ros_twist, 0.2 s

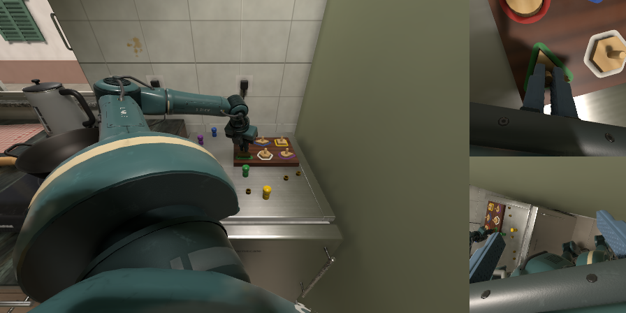R 187 -237 580, 60 31 -74, -2 -92 -40, 110. L 393 554 63, 29 18 -94, 54 -84 0, 9. Base. Head 60 38. Camera 73 75 469, 39 68 -62, 87 -50 0

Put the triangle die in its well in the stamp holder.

right_twist: {linear: {x: 0.000, y: 0.000, z: 0.000}, angular: {x: 0.00, y: 0.00, z: 0.00}}
right_gripper: {position: 0.110}
left_twist: {linear: {x: 0.000, y: 0.001, z: -0.044}, angular: {x: 0.00, y: 0.00, z: 0.00}}
left_gripper: {position: 0.000}
cmd_vel: {linear: {x: 0.000, y: 0.000}, angular: {z: 0.00}}
head: {pan: 0.00, tilt: 0.00}
